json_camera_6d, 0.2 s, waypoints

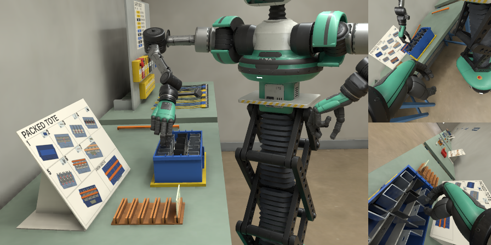R -62 65 1303, -12 98 17, -6 17 -98, 12, tips 15 33 125, 24 61 125, 6 60 125, -10 41 66, -21 39 60. L 420 34 1146, 3 96 29, 88 11 -47, 23, tips 15 -28 124, 24 -66 125, 6 -66 125, -10 -40 66, -21 -39 59. Base. Camera 507, -4 -97 -25
{"right": {"position": [-0.062, 0.065, 1.303], "rotation": [0.990, 0.132, -0.043, -0.064, 0.165, -0.984], "gripper": 0.012, "thumb": [0.015, 0.033, 0.125], "index": [0.024, 0.061, 0.125], "middle": [0.006, 0.060, 0.125], "ring": [-0.010, 0.041, 0.066], "little": [-0.021, 0.039, 0.060]}, "left": {"position": [0.420, 0.034, 1.146], "rotation": [0.479, -0.265, 0.836, 0.877, 0.112, -0.467], "gripper": 0.023, "thumb": [0.015, -0.028, 0.124], "index": [0.024, -0.066, 0.125], "middle": [0.006, -0.066, 0.125], "ring": [-0.010, -0.040, 0.066], "little": [-0.021, -0.039, 0.059]}, "base": [0.000, 0.000, 0.000]}

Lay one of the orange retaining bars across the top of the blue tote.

{"right": {"position": [-0.065, 0.041, 1.309], "rotation": [0.990, 0.132, -0.043, -0.064, 0.165, -0.984], "gripper": 0.029, "thumb": [0.015, 0.022, 0.125], "index": [0.024, 0.072, 0.125], "middle": [0.006, 0.071, 0.125], "ring": [-0.010, 0.041, 0.066], "little": [-0.021, 0.039, 0.059]}, "left": {"position": [0.420, 0.034, 1.146], "rotation": [0.479, -0.266, 0.836, 0.877, 0.112, -0.467], "gripper": 0.023, "thumb": [0.015, -0.027, 0.124], "index": [0.023, -0.066, 0.125], "middle": [0.006, -0.066, 0.125], "ring": [-0.010, -0.041, 0.065], "little": [-0.021, -0.039, 0.059]}, "base": [0.000, 0.000, 0.000]}
